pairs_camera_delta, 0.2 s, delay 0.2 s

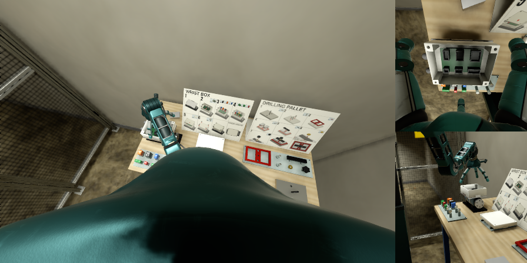R -240 -66 786, 1 36 93, 74 62 -25, 148, tips 0 -98 146, 85 49 146, -94 55 138. Base. Camera 853, 0 -45 -89

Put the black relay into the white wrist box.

position x=-35 y=+68 z=-32 rotation rx=-2.6 ry=-8.0 rz=-19.1 grip=-28 thumb thumb_x=+0 thumb_y=+25 thumb_z=+7 index index_x=-30 index_y=-18 index_z=+6 middle middle_x=+39 middle_y=-22 middle_z=+14
